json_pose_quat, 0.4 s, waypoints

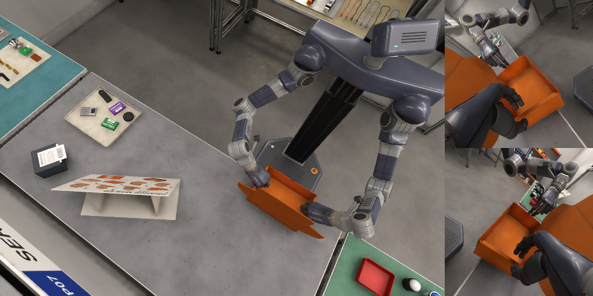R 505 -130 107, 0 3 -100, 2 100 3, 20, tips 16 31 123, 23 66 125, 6 66 124, -10 40 65, -22 39 59. L 509 128 107, 0 -4 -100, 1 100 -4, 26, tips 15 -27 124, 24 -68 125, 6 -68 125, -10 -40 66, -21 -39 60. Base. Camera 925 -118 1183, -39 -19 -90, -55 84 5
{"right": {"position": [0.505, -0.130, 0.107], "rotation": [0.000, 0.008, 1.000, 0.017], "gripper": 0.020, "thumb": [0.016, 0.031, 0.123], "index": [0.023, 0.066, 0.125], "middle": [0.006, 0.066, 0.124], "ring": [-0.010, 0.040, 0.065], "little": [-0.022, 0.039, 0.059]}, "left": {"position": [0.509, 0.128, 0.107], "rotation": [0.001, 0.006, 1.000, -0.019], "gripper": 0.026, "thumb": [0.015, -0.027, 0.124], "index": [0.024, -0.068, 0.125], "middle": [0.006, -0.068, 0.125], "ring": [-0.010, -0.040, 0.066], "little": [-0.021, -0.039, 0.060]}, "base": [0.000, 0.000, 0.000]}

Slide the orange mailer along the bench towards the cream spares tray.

{"right": {"position": [0.508, -0.126, 0.068], "rotation": [0.000, 0.009, 1.000, 0.000], "gripper": 0.030, "thumb": [0.015, 0.025, 0.125], "index": [0.024, 0.069, 0.126], "middle": [0.006, 0.069, 0.126], "ring": [-0.010, 0.040, 0.066], "little": [-0.022, 0.039, 0.060]}, "left": {"position": [0.512, 0.124, 0.067], "rotation": [0.000, 0.006, 1.000, -0.002], "gripper": 0.030, "thumb": [0.015, -0.024, 0.124], "index": [0.024, -0.070, 0.125], "middle": [0.006, -0.069, 0.125], "ring": [-0.010, -0.040, 0.067]}}
